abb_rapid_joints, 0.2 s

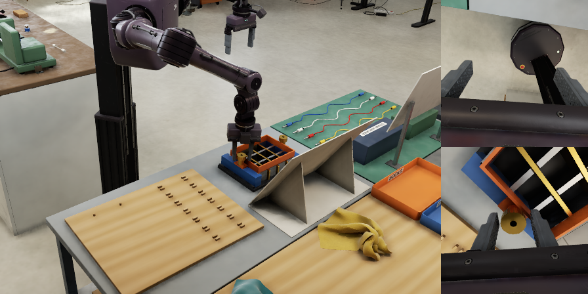R joints 102 42 -128 98 -60 5 -144, 481 -240 92, 0 0 -100, 95 32 0, 42. L joints 141 22 -111 114 -70 43 151, 386 48 378, 0 1 -100, -51 -86 -1, 110. Torso joints 842. Base. Camera 722 -1591 962, -20 83 -52, 97 26 5
T_ROB_R: MoveAbsJ [102.0,42.1,-127.7,97.7,-59.6,5.0,-144.5], vmax, fine, tool0;
T_ROB_R: g_MoveTo 42.3;
T_ROB_L: MoveAbsJ [141.5,21.6,-111.0,114.1,-70.0,42.8,150.6], vmax, fine, tool0;
T_ROB_L: g_MoveTo 110.0;
Set_torso [842.2];
Set_base [0.0,0.0,0.0];

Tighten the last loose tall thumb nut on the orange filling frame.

T_ROB_R: MoveAbsJ [102.1,42.1,-127.9,97.5,-59.5,5.2,-145.5], vmax, fine, tool0;
T_ROB_R: g_MoveTo 2.3;
T_ROB_L: MoveAbsJ [141.5,21.6,-111.0,114.1,-70.0,42.9,150.5], vmax, fine, tool0;
